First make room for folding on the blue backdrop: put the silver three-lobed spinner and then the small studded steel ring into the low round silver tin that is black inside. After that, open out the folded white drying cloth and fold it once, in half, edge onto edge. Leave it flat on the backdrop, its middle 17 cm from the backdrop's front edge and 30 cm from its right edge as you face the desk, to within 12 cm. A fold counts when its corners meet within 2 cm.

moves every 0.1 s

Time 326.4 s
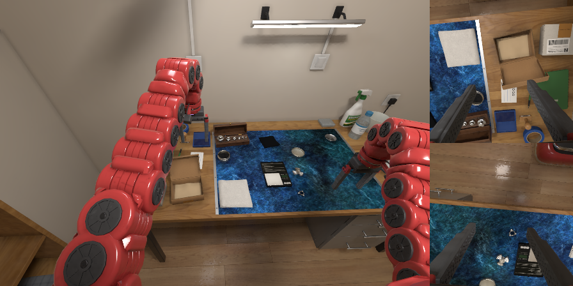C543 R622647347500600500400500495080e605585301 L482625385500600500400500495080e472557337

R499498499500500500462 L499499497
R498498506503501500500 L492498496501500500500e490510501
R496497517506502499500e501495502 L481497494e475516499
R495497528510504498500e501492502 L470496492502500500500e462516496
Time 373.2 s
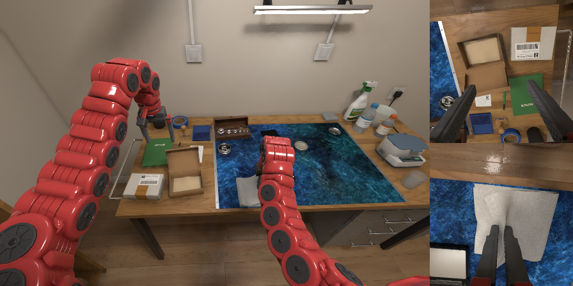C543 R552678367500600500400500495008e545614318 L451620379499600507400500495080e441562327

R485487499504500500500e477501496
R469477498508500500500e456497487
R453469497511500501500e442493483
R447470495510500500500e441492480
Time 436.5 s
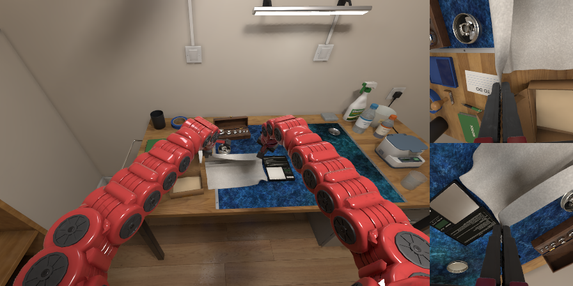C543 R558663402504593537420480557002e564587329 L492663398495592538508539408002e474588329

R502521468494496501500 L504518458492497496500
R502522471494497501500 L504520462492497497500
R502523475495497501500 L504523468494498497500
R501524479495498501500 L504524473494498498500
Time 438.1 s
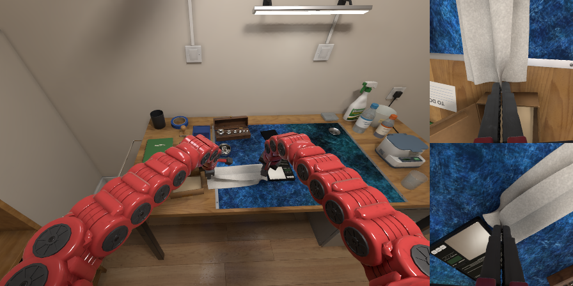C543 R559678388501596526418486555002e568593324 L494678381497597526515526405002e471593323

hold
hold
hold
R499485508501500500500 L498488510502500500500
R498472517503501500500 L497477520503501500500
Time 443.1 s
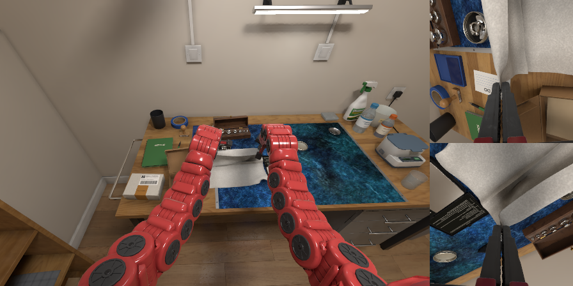C543 R557663411504586551419473551002e553611327 L492664404492588547509548413002e485611325

R502524470 L502523469502500499500
R502527471502499501500 L502526471503500500500
R502527472 L502526472505500500500
R502528471502499501500 L502527472505500500500
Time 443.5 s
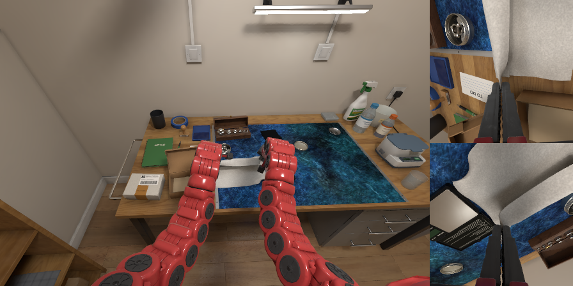C543 R558672402502585553419471550002e546622318 L493672395493586551509551415002e489624314

R501526472 L502525473505500500500
R502523474502499500500 L502522475
R501520477 L502520476502500500500
R501515479 L503515478
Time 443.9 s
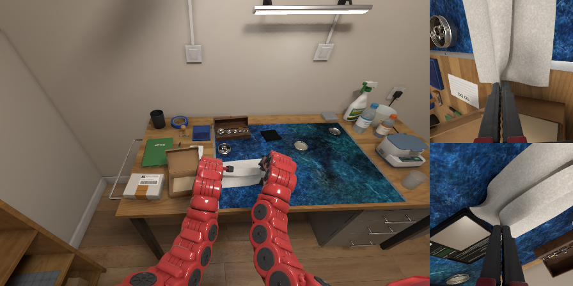C543 R559680393501584555418469549002e541630311 L494680387494584554509554416002e491634304

R501512483 L502511482
R501505489
hold
hold
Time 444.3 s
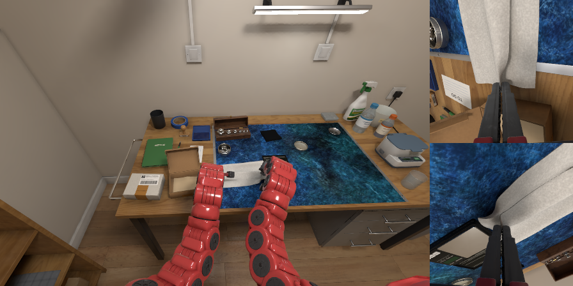C543 R560682390501584555418469549002e539633308 L495682384494584554509554417002e493638299

hold
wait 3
R499499500
hold
hold
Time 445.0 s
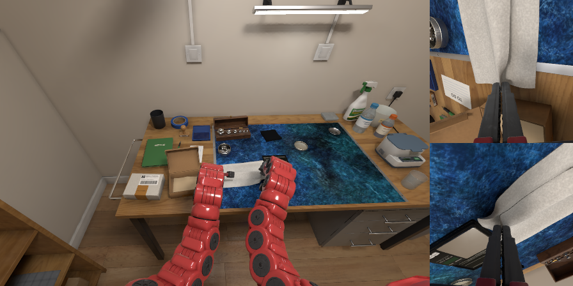C543 R559682390501584555418470549002e539633308 L495682384494584554509554417002e493638299

hold
R500497497503500500500 L499498496503500500500
R501495494505500500500 L499497493505500500500
R501494491507500500500 L499496490508500501500
R502493490507500499500 L499495491508499501500
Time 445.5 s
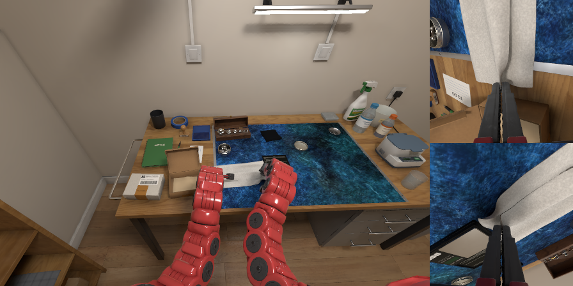C543 R559682389501582558418467547002e537634305 L494682382494582557509557419002e493640295

R501495493506501499500 L499496493
R500498496
hold
R500498499500500500500 L500499499501500500500
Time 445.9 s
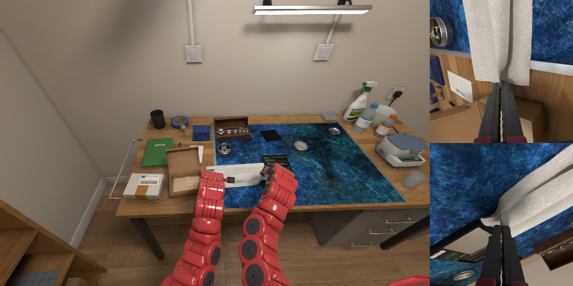C543 R560681388502579562418466546002e534635302 L494681381493579561509561422002e494642292

hold
L500499499
R500499499
hold
hold
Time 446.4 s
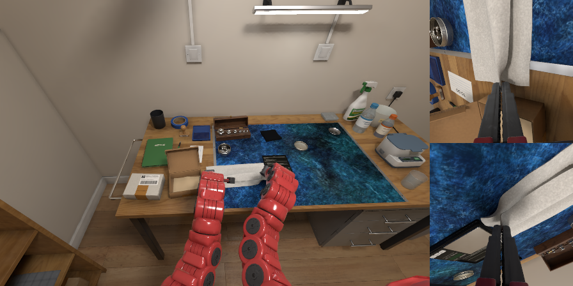C543 R560681387502579562418466546002e535635302 L495681381493579561509562422002e494642291

hold
hold
R498485510498500500500 L499487509498500500500
R497473521496500500500 L498475519495500500500
R497462532494500500500 L497466530493500500500
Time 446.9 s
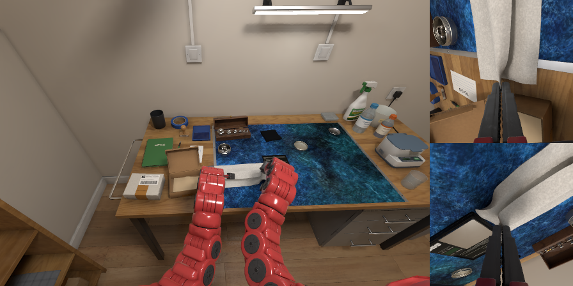C543 R559676391502580560418467547002e536633306 L494677384492580559509560420002e494640295

R497461536493500500500 L497464535492500500500
R496463539494500500500 L497468537493500501500
R494467541495500500500 L496470539494500501500
R494473545497499499500 L497476542496500501500
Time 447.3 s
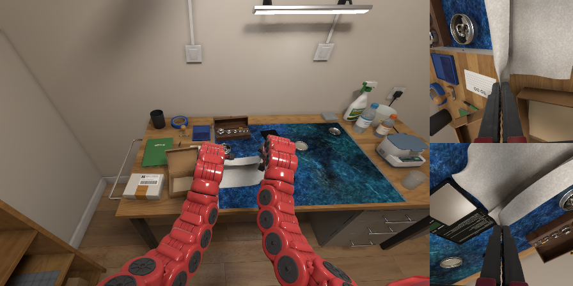C543 R558665405503584554418471549002e545620318 L493667397490585552509553416002e491625312

R496481545498500499500 L496483542498500501500
R497496540501500501500 L496494537500500502500
R498509532506500504500 L496504528503500502500
R498520512509499507500 L499515513507499503500
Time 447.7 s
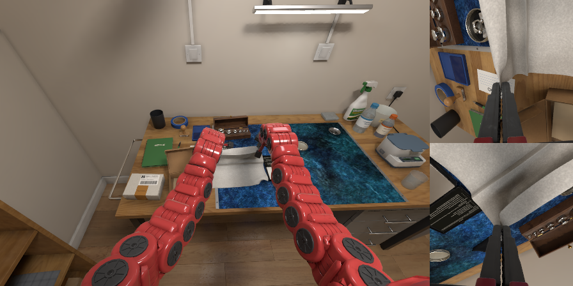C543 R557663417503584554418472549002e556609329 L492665408488585551508552415002e487613324

R499526492511499509500 L500521498510499504500
R499527477511498510500 L503525485511499505500
R501528471511499510500 L502526477512499505500
R501528470511499510500 L502528472511499506500
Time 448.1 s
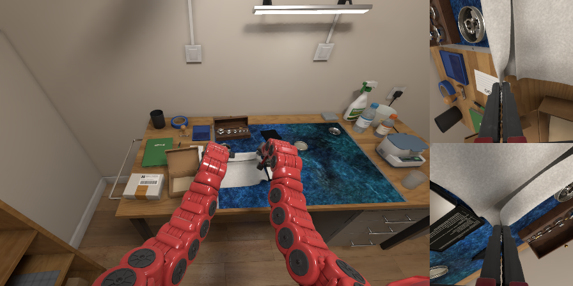C543 R557673412493577564421456544002e554623321 L493674405484578561506562422002e491625317

R502528471510499509533 L502526473510499505533
R501520478508499506500 L501518479508500504500
R501510486 L500508487
R500501492502500501500 L499501491
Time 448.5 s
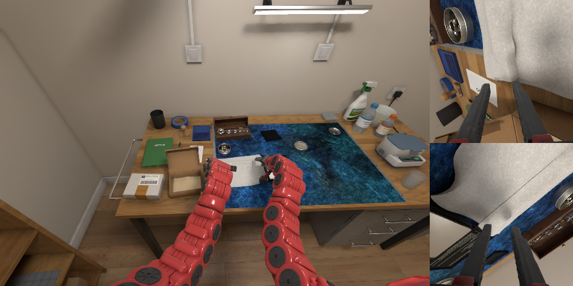C543 R557679406487571570424448539035e550634311 L493680399481572566504568427035e494637306

R500495492 L500494493
R501487486498502500500 L500490488499500500500
R502482478496504501507 L501487482497500499507
R501484476491508502500 L501486479494500499500
